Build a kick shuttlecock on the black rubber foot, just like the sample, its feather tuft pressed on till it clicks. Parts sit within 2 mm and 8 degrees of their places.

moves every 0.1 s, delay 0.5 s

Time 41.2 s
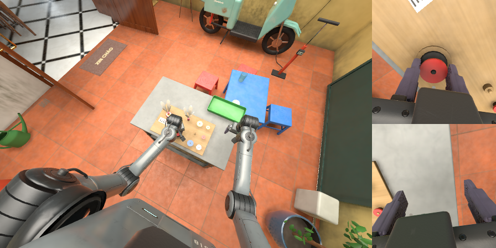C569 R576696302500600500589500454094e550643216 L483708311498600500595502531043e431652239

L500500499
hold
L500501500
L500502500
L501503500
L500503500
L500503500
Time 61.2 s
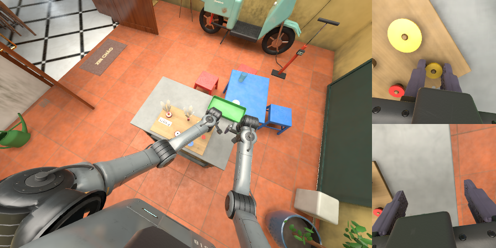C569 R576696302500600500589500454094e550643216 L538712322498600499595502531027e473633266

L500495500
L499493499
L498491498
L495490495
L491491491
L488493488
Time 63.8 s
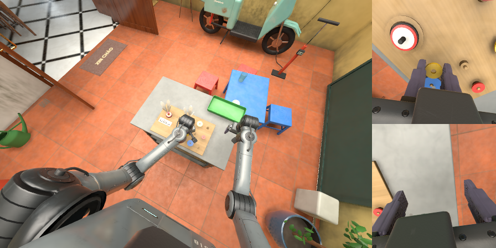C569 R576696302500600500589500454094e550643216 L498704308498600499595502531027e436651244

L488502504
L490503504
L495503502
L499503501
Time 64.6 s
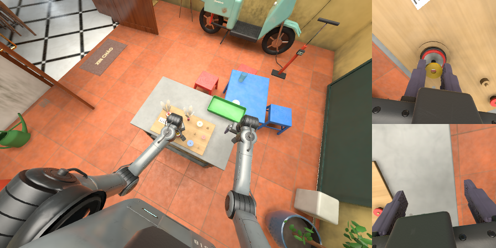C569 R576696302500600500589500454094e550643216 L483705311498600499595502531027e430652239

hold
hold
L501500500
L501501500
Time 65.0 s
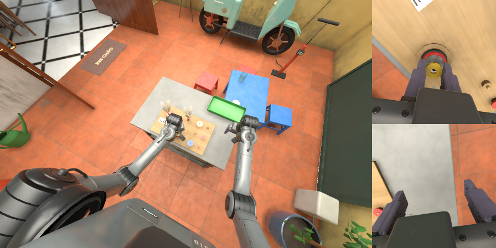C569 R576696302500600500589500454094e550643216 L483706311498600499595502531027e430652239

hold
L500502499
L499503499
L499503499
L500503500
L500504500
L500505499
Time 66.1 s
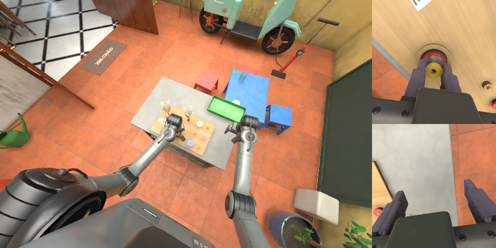C569 R576696302500600500589500454094e550643216 L483708311498600499595502531027e430652239

L500502500
hold
hold
L500500500
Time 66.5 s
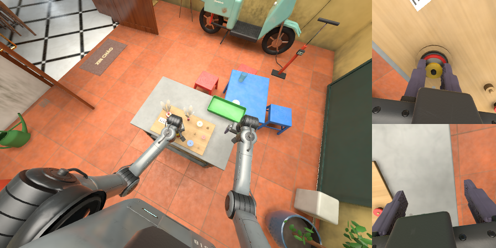C569 R576696302500600500589500454094e550643216 L483709311498600499595502531027e431652239

hold
hold
L500501500500500500515
hold
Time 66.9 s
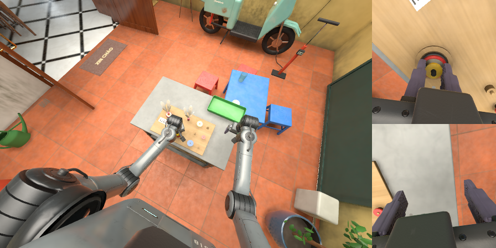C569 R576696302500600500589500454094e550643216 L483710311498600499595502531027e431652239

hold
hold
hold
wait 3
L500498500
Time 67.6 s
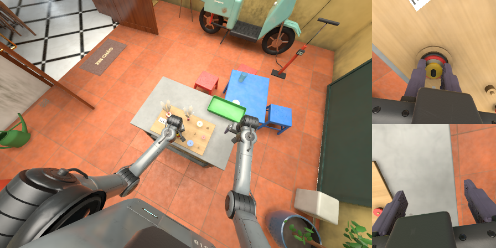C569 R576696302500600500589500454094e550643216 L483710311498600499595502531028e431652239

L500494500
L500489500
L500483499
L501485499
L500493500
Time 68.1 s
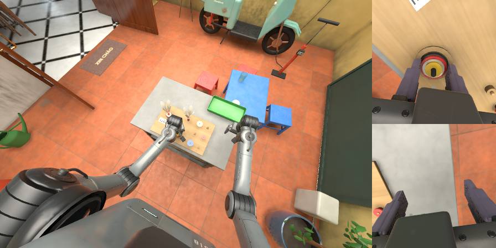C569 R576696302500600500589500454094e550643216 L483710311498600499595502531042e431652239

hold
hold
hold
hold
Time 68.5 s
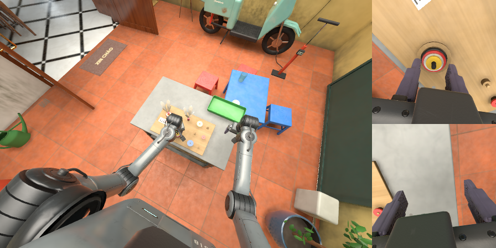C569 R576696302500600500589500454094e550643216 L483704310498600500595502531042e430652239

hold
Le498500505
hold
Le498500508
Le499499510
L499498500501502500500
L497493501501504500500
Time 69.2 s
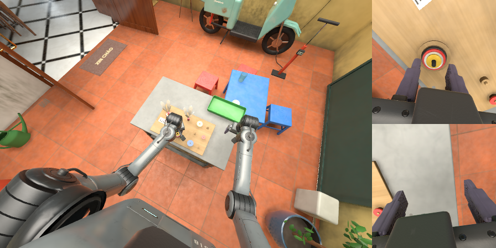C569 R576696302500600500589500454094e550643216 L483704310498600499595502531042e429652240

L495491500501506500500
L494489500502507499500
L493488501503508499500
L491488502503510499500
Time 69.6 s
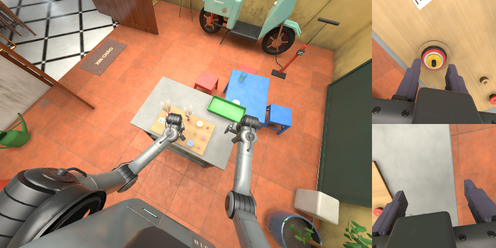C569 R576696302500600500589500454094e550643216 L483703310498600500595502531042e428651243

L489487503503511499500
L487488502503511499500
L484488502504512499500
L482488503504512499500
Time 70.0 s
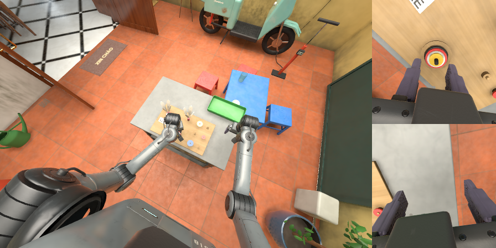C569 R576696302500600500589500454094e550643216 L481699311499600503598500522042e424652242

L481488504504513499500e492499490
L481488504504513499500
L481488505504514499500
L481489504504514499500
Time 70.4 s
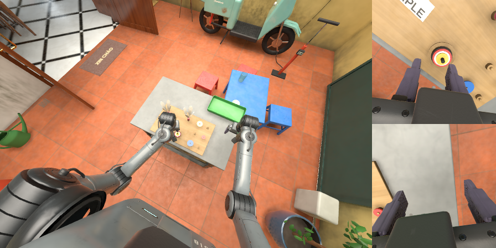C569 R576696302500600500589500454094e550643216 L476694312501600507600498507042e421651240

L480490504504514499500
L480489504504514499500
L480488504505514499500
L480489504505514500500
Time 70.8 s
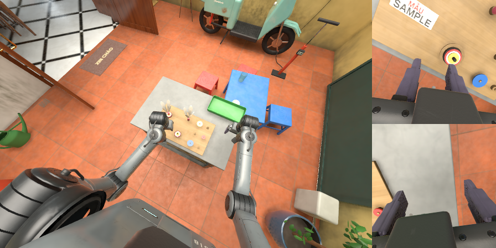C569 R576696302500600500589500454094e550643216 L468689313505599513599496487042e418651234

L481489504504513500500
L482489503504513499500
L483489503504513499500
L484490503504512499500
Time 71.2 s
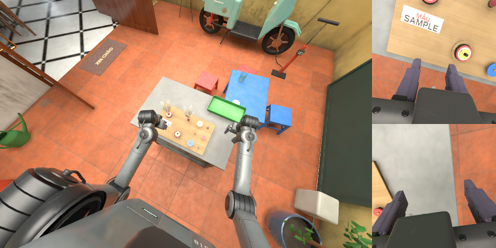C569 R576696302500600500589500454094e550643217 L459684315511598517594496465042e423651226

L484491504503511500500e513500506
L485492504503510500500e504501509
L485493504503510500500
L487493502502509499500e504501509
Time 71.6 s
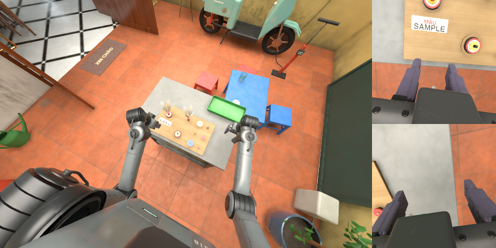C569 R576696302500600500589500454094e550643216 L450679317516596521584497446042e433651221

L490494502502507499500
L491495502502506500500e499501506
L495497501501504500500
hold
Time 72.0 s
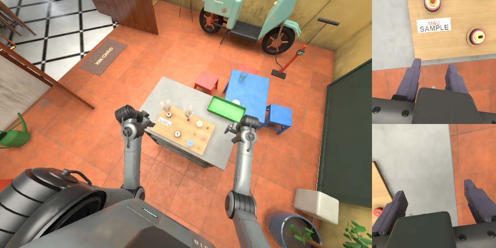C569 R576696302500600500589500454094e550643216 L443675319521595522573500432042e440650223

L500500500
hold
hold
hold
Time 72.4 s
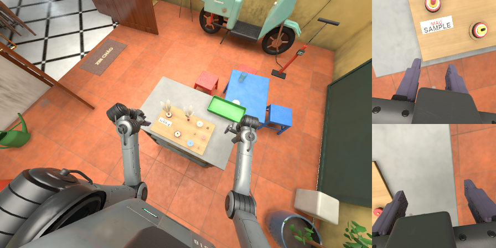C569 R576696302500600500589500454094e550643216 L438672320525594523565501424042e442651226

R500499501500497499500
R500497503501493498500
R501495506502490498500
R501494508502486497500
R500492510502481495500
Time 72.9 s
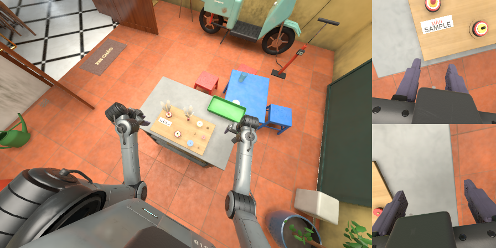C569 R576696302500600500589500454094e550643216 L438672320526594523564501423042e442651227

R500489512502477493500
R500487516503473491500
R499484521504469489500
R497480524504465487500e510496503
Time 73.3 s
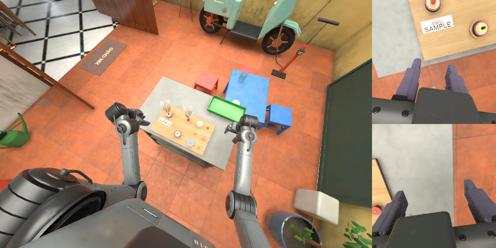C569 R576695304502600502593499463094e551643217 L438672320526594523564501423042e442651227

R495478526504463485500
R490477527504460482500e513495503 L499500500
R488476527503457479500
R484477526502456478500e516494503
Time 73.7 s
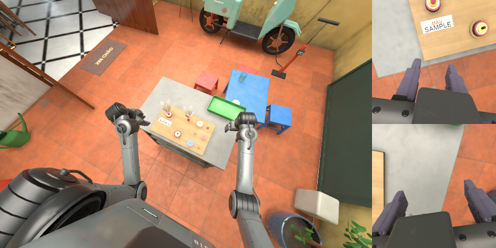C569 R576689311513599509599487502094e555641218 L438672320526594523564501423042e442651227

R481480524500455476500e514495502
R476482520499455474500
R473485517498455473500e517493501
R470487514499455472500e515493500
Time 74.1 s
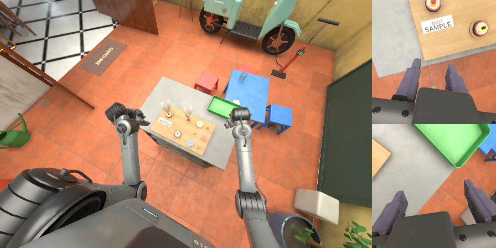C569 R574681322525594524580466549094e559640219 L437672320526594523564501423042e442651227

R463488512501454470500e518491500
R457489510504455471500e521489500
R453491505507459475500e522489500
R451494498509463479500
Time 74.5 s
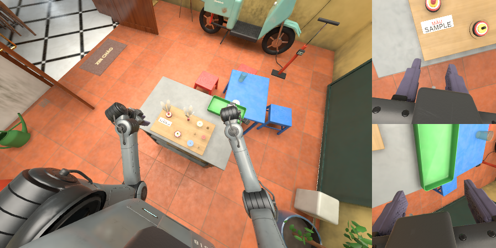C569 R565671333535582545515448584094e567636220 L437672320525594523564501423042e442651227

R452499491509466482500e520488498
R456503485508468485500
R461506480506471487500
R467509477505475488500
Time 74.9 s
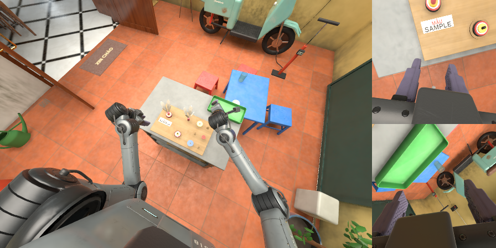C569 R545665340526564572430461560094e578631220 L437672320526594523564501423042e442651227

R472509476505478490500e514490498
R477509476504481492500
R484508479503485494500
R488508483502488496500e508494499
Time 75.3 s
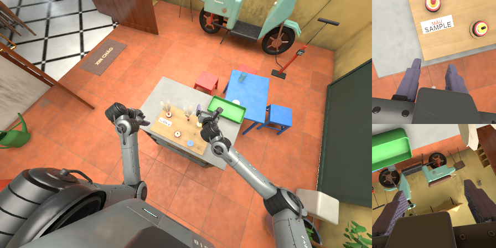C569 R526664336504551586404477518094e584627220 L437672320526594523564501423042e442651227

R491505488502492497500
R495502493501496498500
R498501497
R500501500500499500500
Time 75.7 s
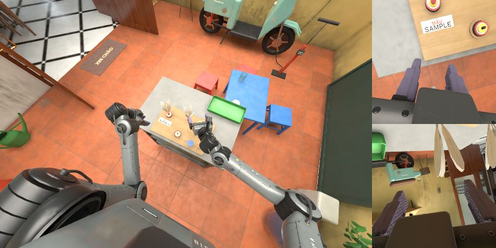C569 R513668325482546587402494483094e590623218 L437672320526594523564501423042e442651227

hold
hold
hold
R500503500e500502501 L500504500e499503499
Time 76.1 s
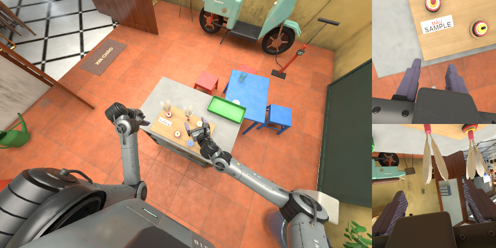C569 R509671319473545585405500470094e592621218 L437671320526594523564501423042e442651227

R500510500e500509501 L500511500e499510499
R500518500e500517500 L500518500e500517499
R500524499e499522500 L500523499e502520499
R500525499e499522500 L500524500e502520499
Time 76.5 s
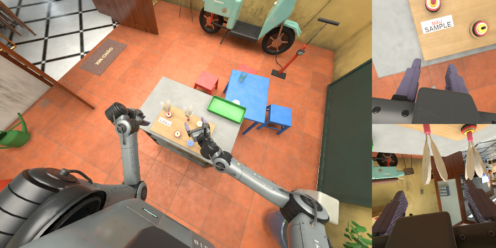C569 R509671319472545585405500469094e593621218 L437671320526594523564501423042e442651227

R500523500e499521500 L500523500e502520499
R500520501e500521500 L500520500e500520500
R500519500e500520500 L500519500e499521500
R500520500e500520500 L500520500e499520500
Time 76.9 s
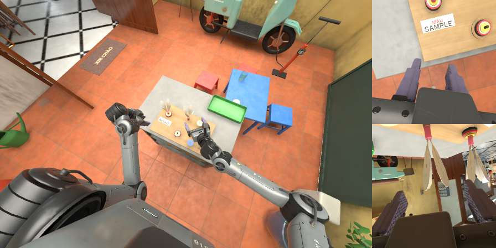C568 R510671323472545585405500469094e594621223 L438672324525594523564501423042e443650231

R500520500e500520500 L500520500e500520500
R500518500e500520500 L500517500e499520500
R500512500e502517500 L500512500e495520501
R500505500
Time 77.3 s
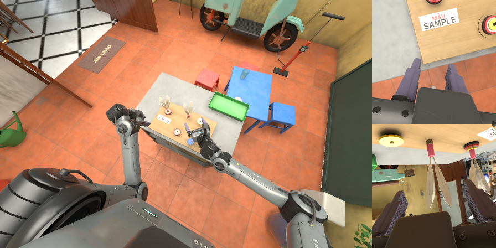C569 R510673321472545585405500469094e593621220 L438673322525594523564501423042e444650228

hold
hold
hold
hold
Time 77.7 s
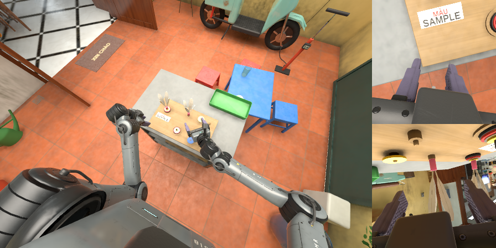C569 R514673318472545585405500468094e598622218 L443674318525594523565501424042e449651225

R499502502500500500490
R498503505500500500481
R498504507
R497505508500500500471
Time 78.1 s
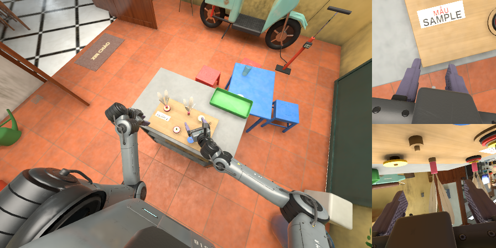C569 R509667318471545584405500468094e594617218 L438668318525594523565501424042e443647225

R496505509
R496506511500500500474
R496506512
R496507512500501500490
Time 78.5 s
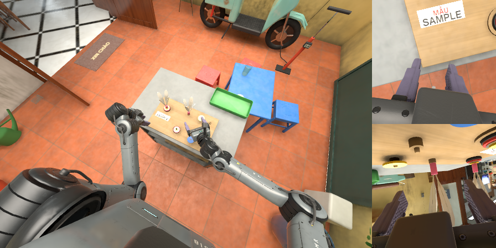C569 R508668319471545584405500468094e594617219 L437668318525594523565501424042e443647225

R496507513
R495507513500500500491
R495507513
R496507513
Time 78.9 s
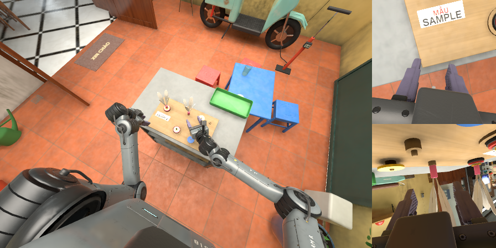C569 R507670323471545584405500468056e590618221 L438668318525594523565501424042e443647225

R496507513
R496507513
R496507512
R496506511
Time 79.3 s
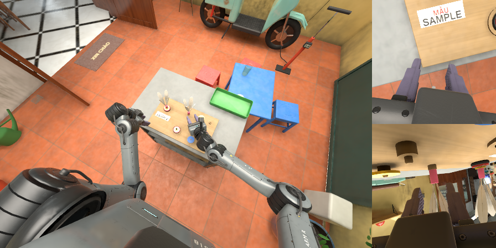C569 R505673329471545585405500468036e585619225 L437668318525594523565501424042e443647225

R497506510
R496505509
R498504507
R498503506
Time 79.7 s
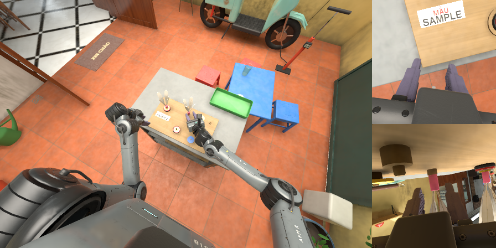C569 R503677335471545585405500468036e579620229 L437668318525594523565501424042e443647225

hold
hold
hold
R501499500499500500490
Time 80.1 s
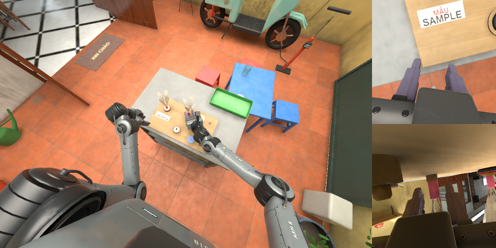C569 R501679339472545585405500468036e575621231 L437668318525594523565501424042e443647225

R501497500499500500464
hold
R500499500
hold
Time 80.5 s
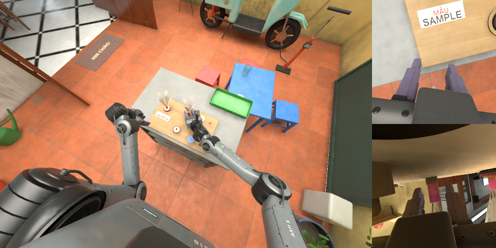C569 R501680341471545585405500468036e574621232 L437668318525594523565501424042e443647225

hold
hold
hold
hold
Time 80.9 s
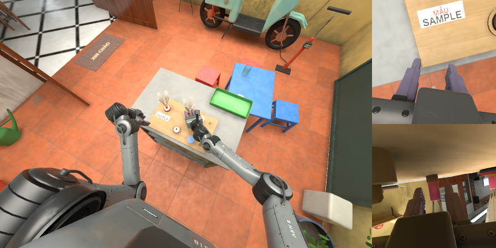C569 R501679341472546584405499468027e574620232 L438668318525594523565501424042e443647225

R500498500
R500496500
R500495500
R501495500
R501494500
R500493500
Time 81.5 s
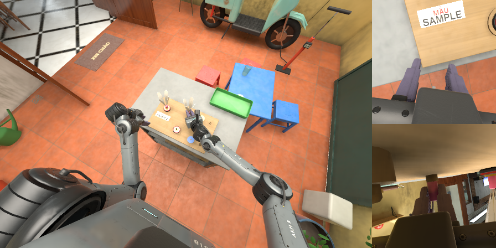C569 R501679341471546584405499468015e575620232 L437668318525594523565501424042e443647225

R499490498
R498487496
R495488492
R492492489
